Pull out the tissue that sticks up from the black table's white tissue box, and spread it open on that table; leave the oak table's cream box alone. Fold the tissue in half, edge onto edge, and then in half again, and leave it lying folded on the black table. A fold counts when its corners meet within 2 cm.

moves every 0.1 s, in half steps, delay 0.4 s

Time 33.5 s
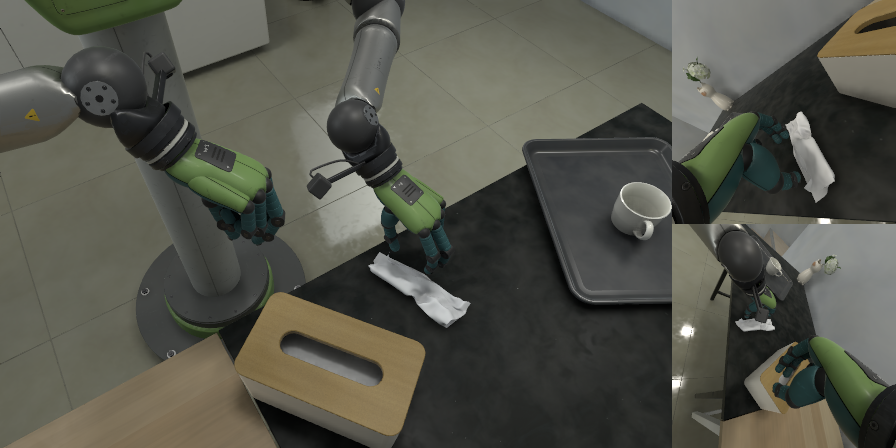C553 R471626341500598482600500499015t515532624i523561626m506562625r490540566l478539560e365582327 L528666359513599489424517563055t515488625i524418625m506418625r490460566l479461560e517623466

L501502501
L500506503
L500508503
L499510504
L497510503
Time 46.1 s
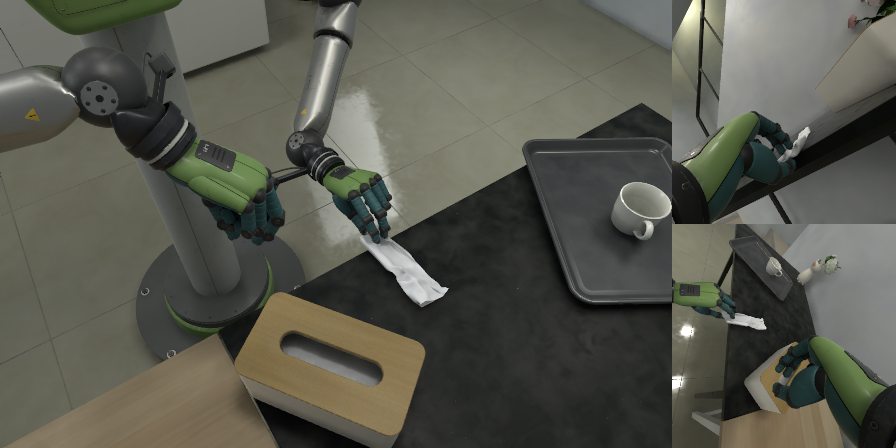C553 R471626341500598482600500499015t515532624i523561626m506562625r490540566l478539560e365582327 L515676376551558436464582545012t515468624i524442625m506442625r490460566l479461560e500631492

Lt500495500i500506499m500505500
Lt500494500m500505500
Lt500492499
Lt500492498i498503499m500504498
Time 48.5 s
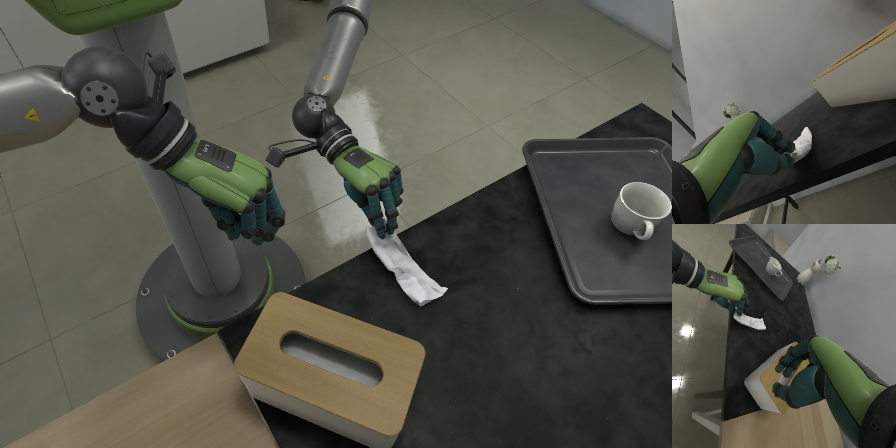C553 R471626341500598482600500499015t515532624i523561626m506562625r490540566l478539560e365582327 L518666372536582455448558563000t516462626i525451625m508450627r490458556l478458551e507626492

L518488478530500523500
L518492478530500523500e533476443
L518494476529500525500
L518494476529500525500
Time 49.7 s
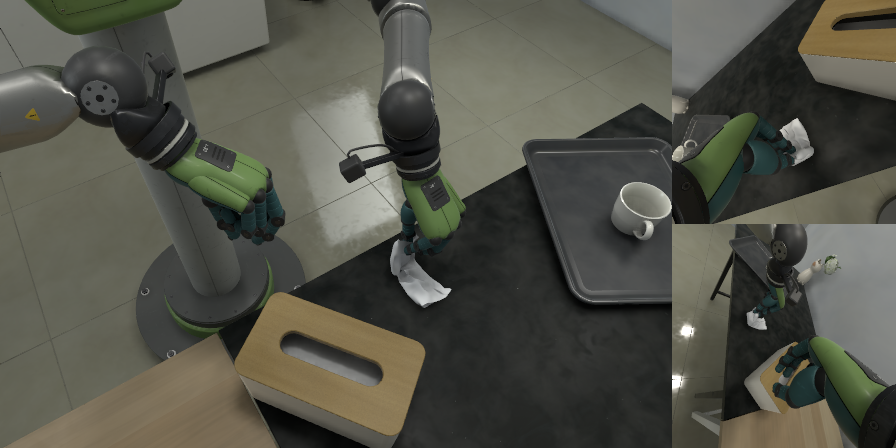C553 R471626341500598482600500499015t515532624i523561626m506562625r490540566l478539560e365582327 L528661359485597518439476576000t516462626i525451625m508450627r490457556l478458551e525614457

hold
L501500501500500500500
hold
L500500500
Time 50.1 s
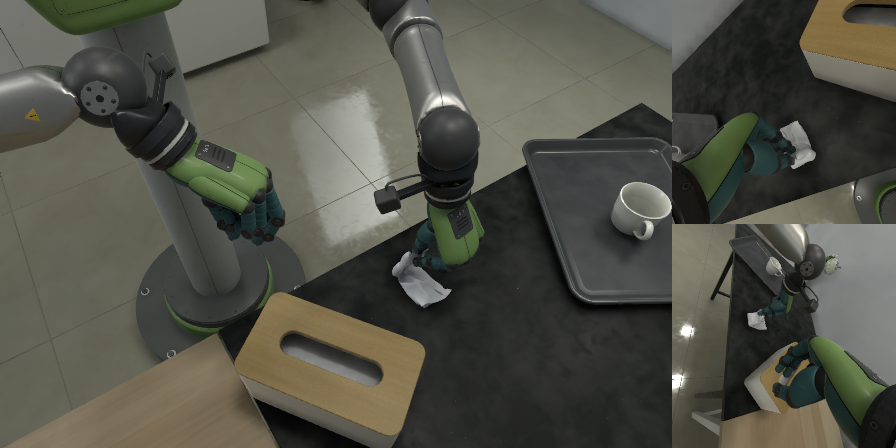C553 R471626341500598482600500499015t515532624i523561626m506562625r490540566l478539560e365582327 L531662355473591533443458571000t516462626i525451625m508450627r490457556l478458551e523611443

hold
hold
hold
hold
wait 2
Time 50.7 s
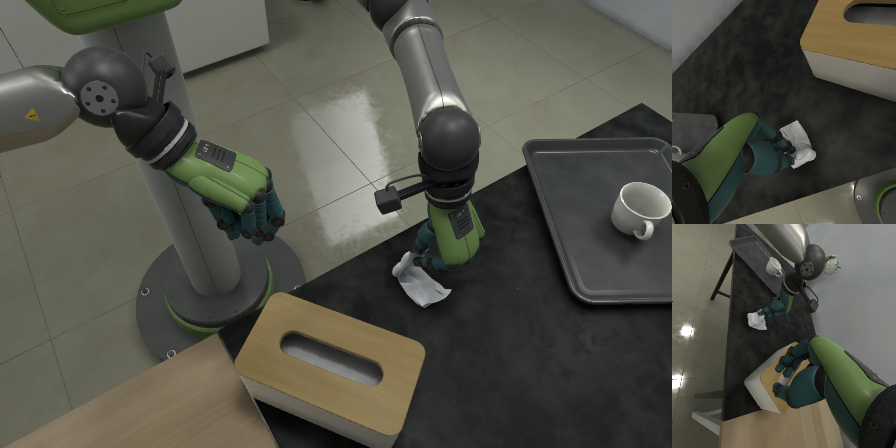C553 R471626341500598482600500499015t515532624i523561626m506562625r490540566l478539560e365582327 L531662355473591533443458571000t516462626i525451625m508450627r490457556l478458551e523611443

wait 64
L508510489503500503500
L517520477506500506500
L519524471507500504500
L519524471507500504500
L517524477504500504500
L512524481503500503500
L511524486
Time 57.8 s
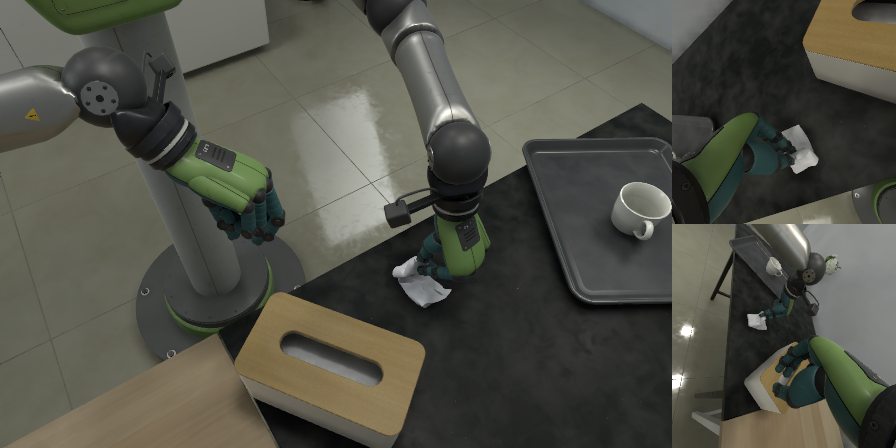C553 R471626341500598482600500499015t515532624i523561626m506562625r490540566l478539560e365582327 L533665352471589535444454569000t516462626i525451625m508450627r490457556l478458551e522610439

L508522489
L506514494
hold
hold
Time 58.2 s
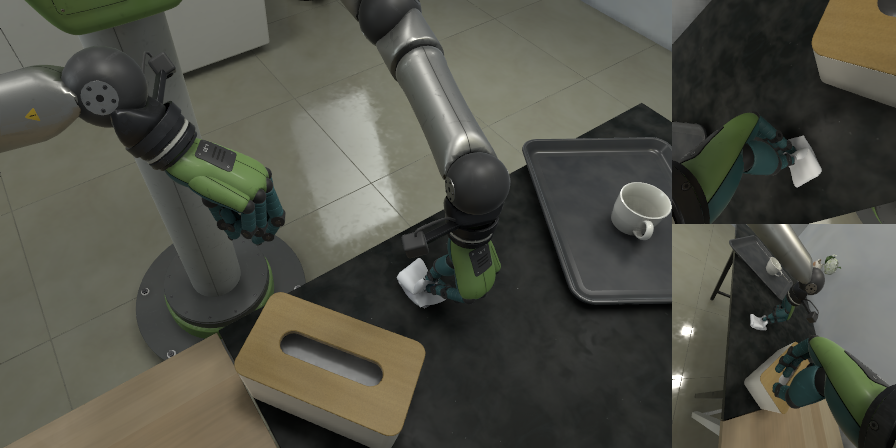C553 R471626341500598482600500499015t515532624i523561626m506562625r490540566l478539560e365582327 L536670348468587539446450568000t516462626i525451625m508450627r490457556l478458551e519607429

hold
hold
hold
hold
hold
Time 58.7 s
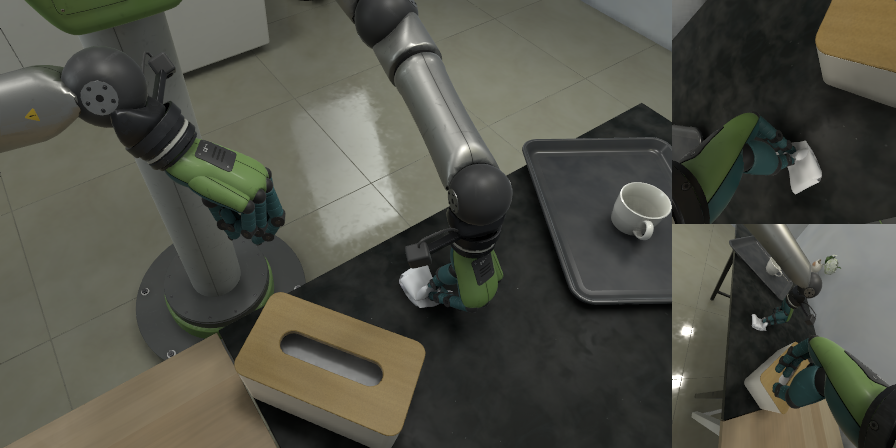C553 R471626341500598482600500499015t515532624i523561626m506562625r490540566l478539560e365582327 L537673346469587538446451568000t516462626i525451625m508450627r490457556l478458551e517607426

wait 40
Lt501484495i498506498m498508496r500500501l500500501
Lt500492497i499500500m498501497r500500503
Lt500502498i500489501m499492498r500501506l501502506
Lt500506499i499491500m499489499r500502506l501502507
Lt500508499i500488499m500489499l501502506
Li499494499m500494500r500501502l500501504
Lt500502500m500498500r500500502l500500502
Lr500500502
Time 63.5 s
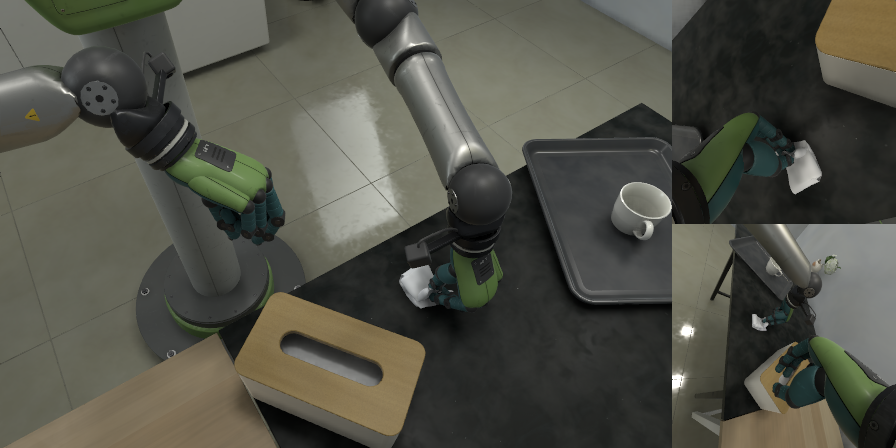C553 R471626341500598482600500499015t515532624i523561626m506562625r490540566l478539560e365582327 L537673346469587538445451568000t515461624i524447626m506446625r490457560l478460554e517607426

Lm500501500r500500502
hold
Lr500501501
hold
Lr500501501
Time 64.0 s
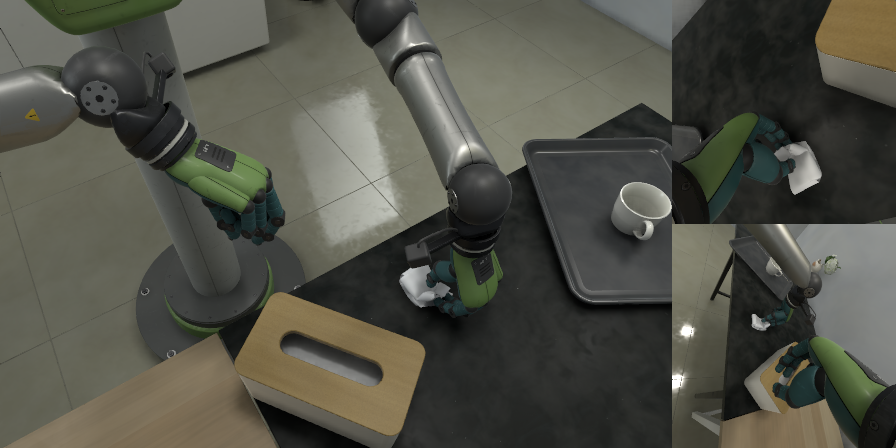C553 R471626341500598482600500499015t515532624i523561626m506562625r490540566l478539560e365582327 L537673346469587538445451568015t515468624i523438625m506438625r490459564l478461560e517607426

L504500496
L511500486
L514494480499500499500
L515484481494500494500
L514474486488500489500
L508464491481500485500
L499462504477500481500
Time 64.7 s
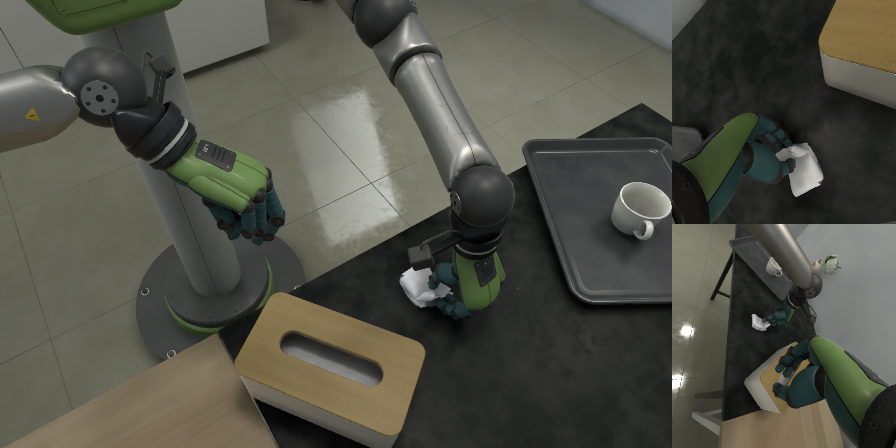C553 R471626341500598482600500499015t515532624i523561626m506562625r490540566l478539560e365582327 L538673345469587539446450568014t515468624i523438625m506439625r490460566l478461560e517606424

L489472517476500479500
L481486526476500479500e523526583
L475494532474500481500
L472500534476500482500
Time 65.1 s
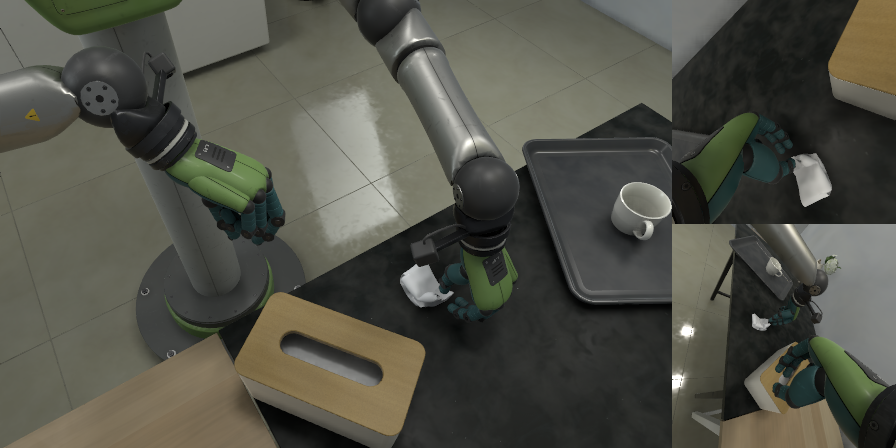C553 R471626341500598482600500499015t515532624i523561626m506562625r490540566l478539560e365582327 L541667341475592531442461571014t515468624i523438625m506439625r490460566l478461560e519606427

L474500533480500483500
L479500524484500488500
L490500513
hold
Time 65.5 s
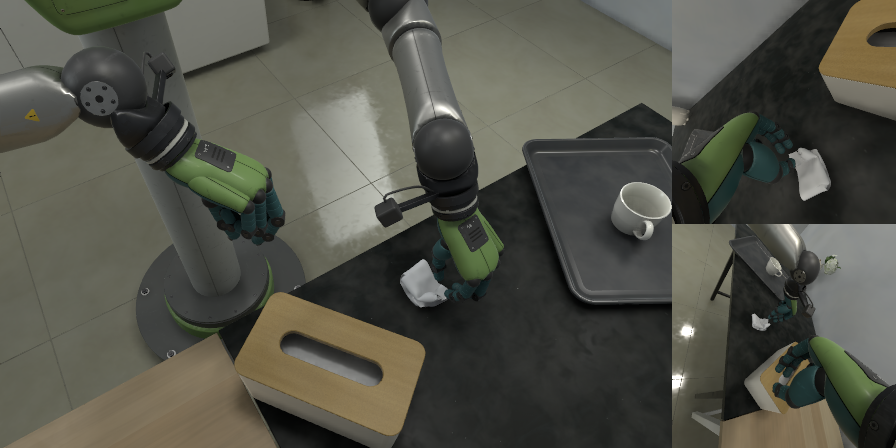C553 R471626341500598482600500499015t515532624i523561626m506562625r490540566l478539560e365583327 L538663346491599512438485577014t515468624i523438625m506439625r490460566l478461560e524611445

hold
L501508501500500500500t500503500i501498500m500497500
L500516503t500508500i501492500m500492500
L499518504500498500500t500514500i500487500m500486500
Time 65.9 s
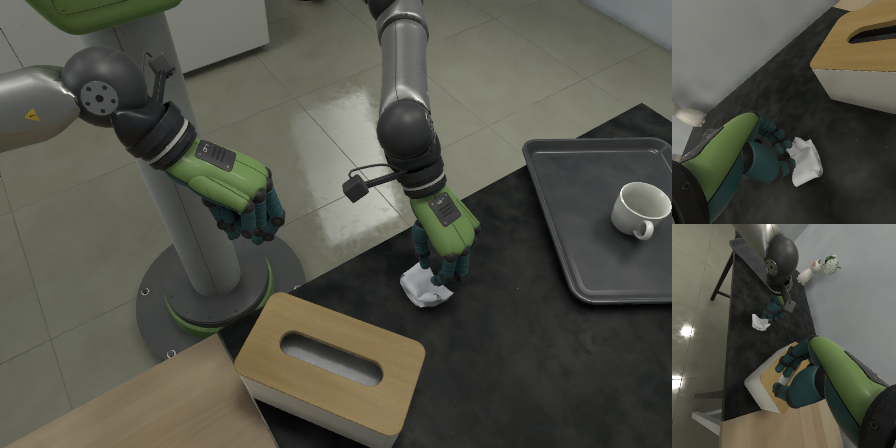C553 R471626341500598482600500499015t515532624i523561626m506562625r490540566l478539560e365583327 L534663351500600500437500578014t515468624i523438625m506439625r490460566l478461560e524615456

L500518503m500489500
L500516503t500507500
L500514503
L501512501
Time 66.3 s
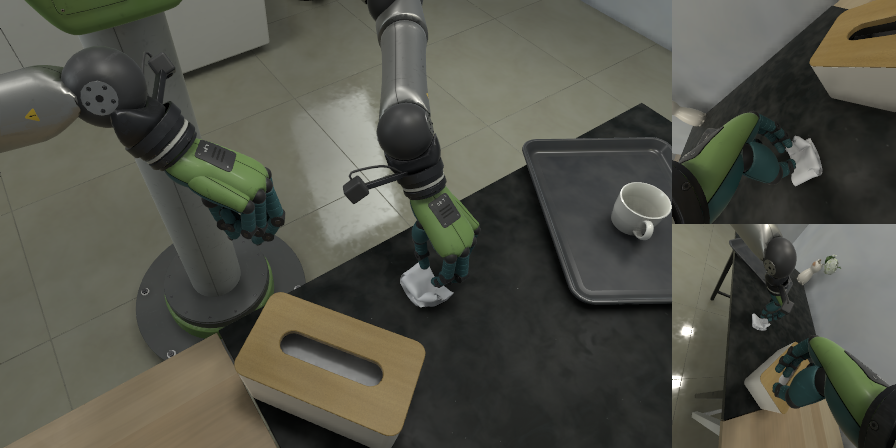C553 R471626341500598482600500499015t515532624i523561626m506562625r490540566l478539560e365583327 L534665351500600500437500578019t515470624i524436625m506436625r490460566l478461560e523616456

L500512500
L500508500
hold
hold
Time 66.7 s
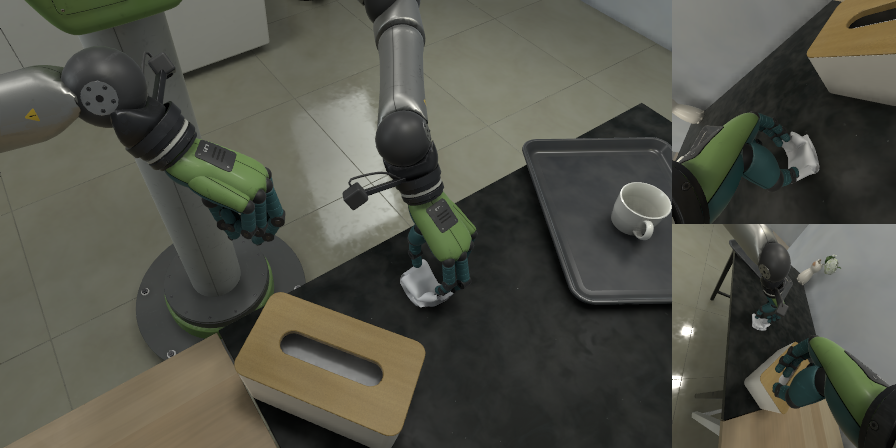C553 R471626341500598482600500499015t515532624i523561626m506562625r490540566l478539560e365582327 L534668352500600500436500577041t515481624i523425625m506425625r490460566l478461560e522617457

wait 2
L500504500
L500508500
L499510499
L499510499
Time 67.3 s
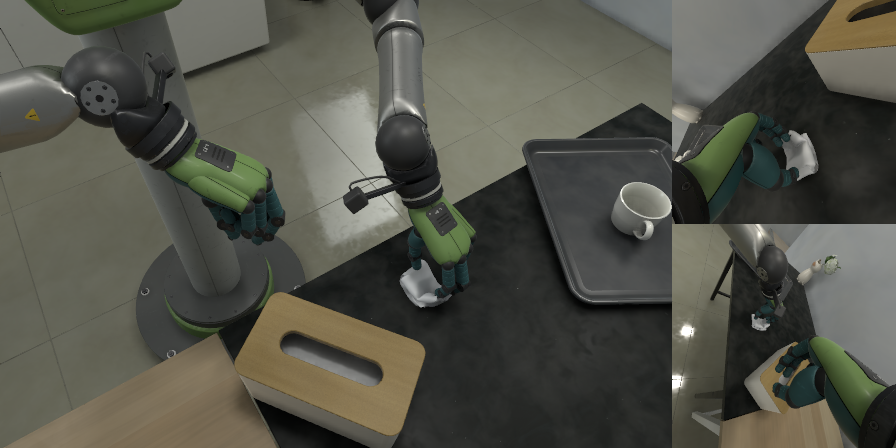C553 R471626341500598482600500499015t515532624i523561626m506562625r490540566l478539560e365582327 L534670352500600500436500577042t515482625i523425625m506425625r490460566l478461560e522617457

L500510500
L501512501
L500510500
L500510500
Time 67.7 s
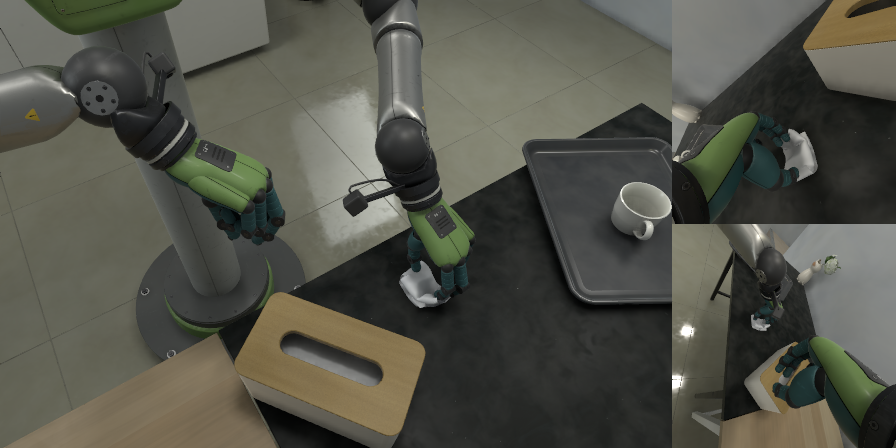C553 R471626341500598482600500499015t515532624i523561626m506562625r490540566l478539560e365583327 L534672352500600500436500577042t515482625i523425625m506425625r490460566l478461560e521618457

L500510500
L500510500
L500510500
L500510500
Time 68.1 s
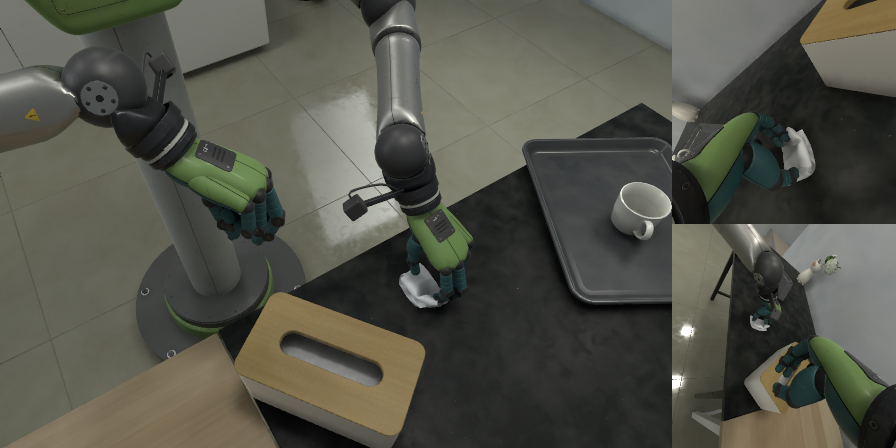C553 R471626341500598482600500499015t515532624i523561626m506562625r490540566l478539560e365583327 L534674352500600500436500577042t515482625i523425625m506425625r490460566l478461560e521618456

L500500500
Li501499501
hold
hold
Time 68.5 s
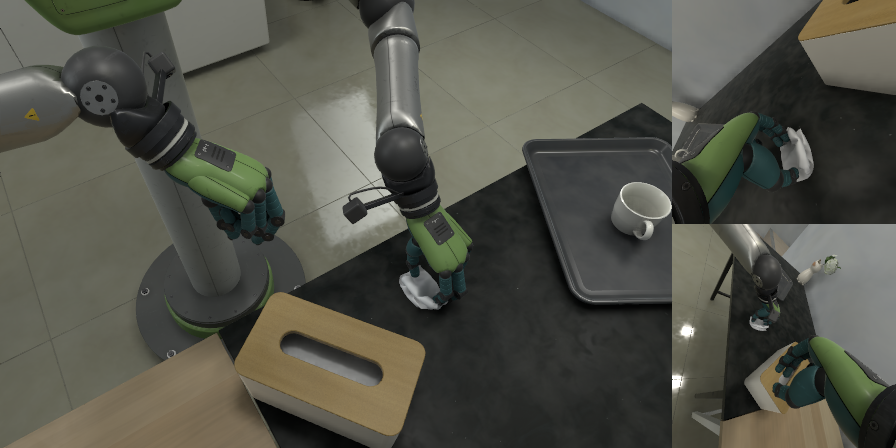C553 R471625341500598482600500499015t515532624i523561626m506562625r490540566l478539560e365583327 L534675351500600500436500577042t515482624i523426625m506425625r490460566l478461560e520619456

hold
Li500499500
hold
L500498500t500502500i500497500m500497501
L500482500t500504500i500494500m500496501
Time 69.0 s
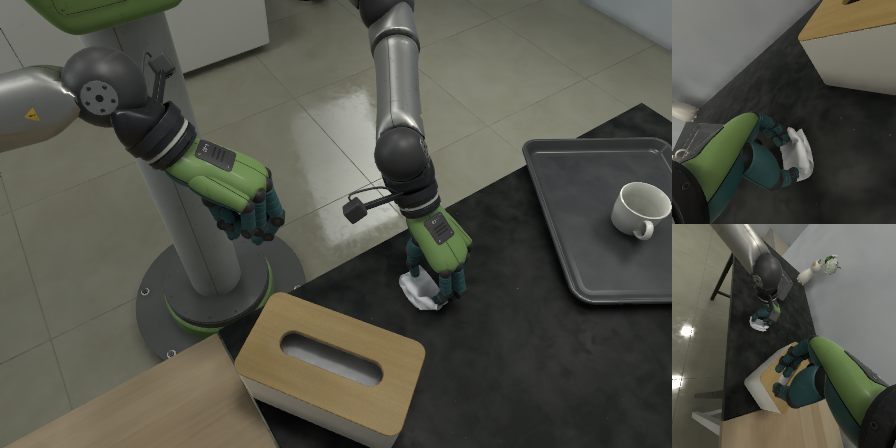C553 R471626341500598482600500499015t515532624i523561626m506562625r490540566l478539560e365583327 L534675351500600500436500577042t515482625i524425626m506425625r490460566l478461560e520619456

L501464501m500496500
L500454503i500498500
L499450510
L496448521497500497500
L495446537494500494500
L491442553491498495500
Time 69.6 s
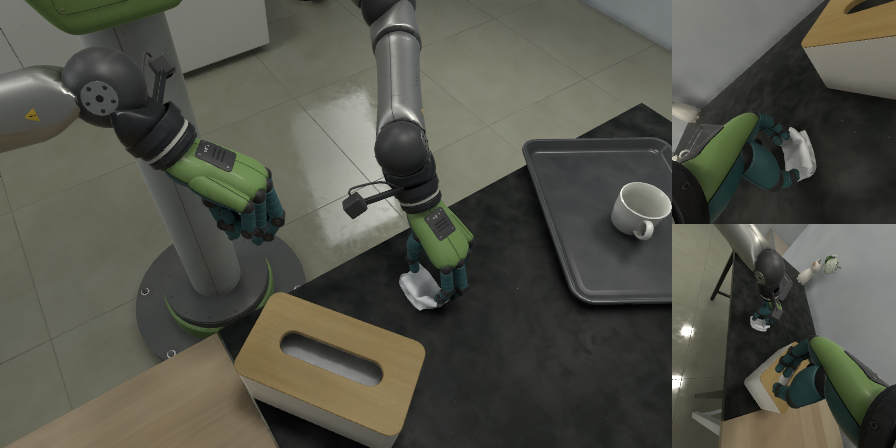C553 R471626341500598482600500499015t515532624i523561626m506562625r490540566l478539560e365583327 L534671352500600500436500577049t515485625i524420626m506422626r490460566l478461560e521618457

L490438562490498493500
L489438567490500490500e524468573
L490438565491500492500
L490440565490500493500
